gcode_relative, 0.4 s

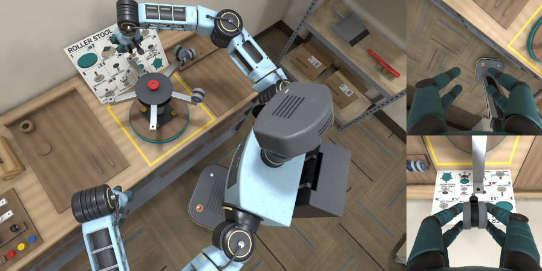R 669 -282 1132, 35 -21 -91, 51 86 -1, 31, tips 18 -23 130, 19 24 131, -19 24 131, -19 -24 131. L 403 274 1124, 0 0 -100, 6 -100 0, 45, tips 18 30 131, 19 -31 131, -19 -31 131, -19 31 131. Base. Camera 217 240 1861, 5 -36 -93, -93 -36 9

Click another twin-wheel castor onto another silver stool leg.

T1 G91 G1 X0.3 Y1.7 Z-3.5 A0.0 B0.0 C0.0 S16.5
T2 G91 G1 X-0.3 Y-0.5 Z0.2 A0.0 B0.0 C0.0 S44.6
